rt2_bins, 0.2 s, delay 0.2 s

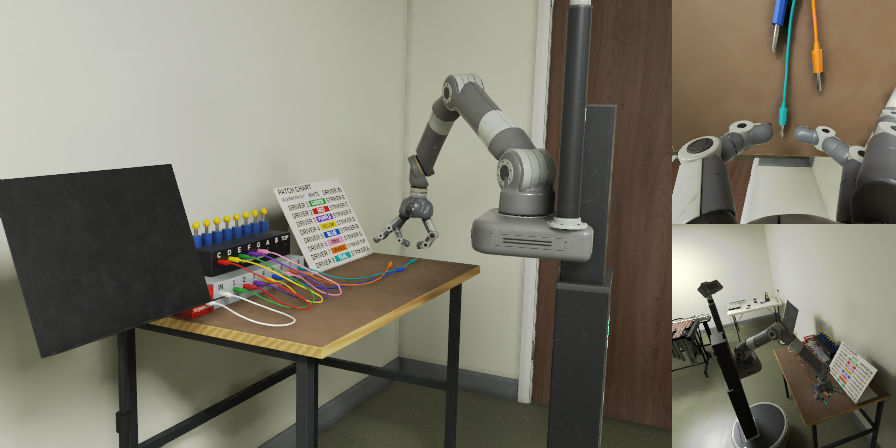R 488 -503 60, 7 -1 -100, 99 -8 7, 24, tips 0 -25 158, 30 122 159, 0 23 160, -30 125 157. Base. Camera -202 1986 545, 36 -92 -16, -93 -37 1

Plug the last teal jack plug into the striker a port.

0 129 128 112 128 128 125 215 128 128 128 128 128 128 128 128 128 128 128 128 128 128 128
